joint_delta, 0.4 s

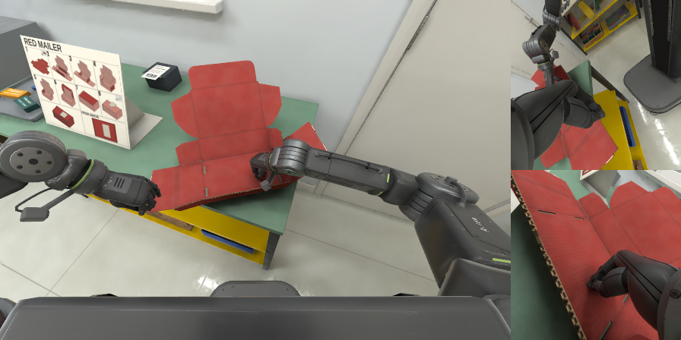R joints 55 35 -76 115 40 -65 38, 461 -12 773, 1 0 -100, 75 66 1, 0, tips 11 43 101, 18 37 103, 3 41 104, -10 42 102, -24 44 92. L joints 67 93 -72 138 108 -64 -49, 302 260 873, 1 13 -99, -4 99 13, 0, tips 11 -41 102, 18 -38 104, 6 -42 105, -10 -42 103, -23 -69 92. Torso joints 622. Base. Head 0 54. Camera 123 1 1282, 58 0 -81, 0 -100 0

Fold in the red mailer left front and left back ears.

R494499496493497506498500t507526482i498485490m501491496r500501500l500501500 L495540497509525488448500t506472481i497516490m498510494 B500500500 E500500
